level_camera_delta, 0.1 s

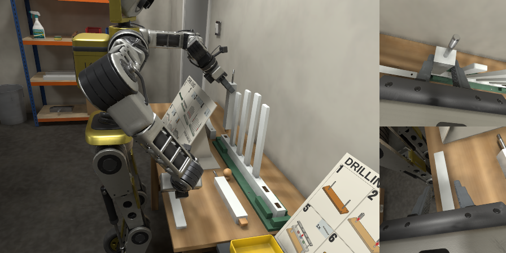R -15 523 693, -15 71 69, 98 0 21, 47. L 180 311 1080, 69 71 16, 22 0 -97, 36. Base. Camera 588, 2 41 91, 100 -5 0

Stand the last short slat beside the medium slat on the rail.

R501515498500500500496 L500500500500500500490 B500500500
